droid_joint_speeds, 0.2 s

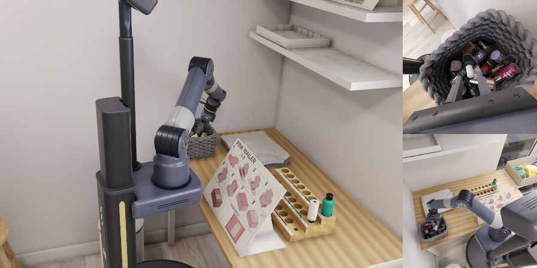R joints -43 60 62 25 66 63, 400 437 127, -34 21 -92, 52 85 0, 32. Torso joints 534. Base. Camera -482 -1271 1034, 42 80 -44, 89 -45 4

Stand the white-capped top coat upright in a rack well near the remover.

[-0.01, 0.03, 0.02, 0.03, -0.05, -0.06, 0.73, 0.000, 0.000, 0.000, 0.00]
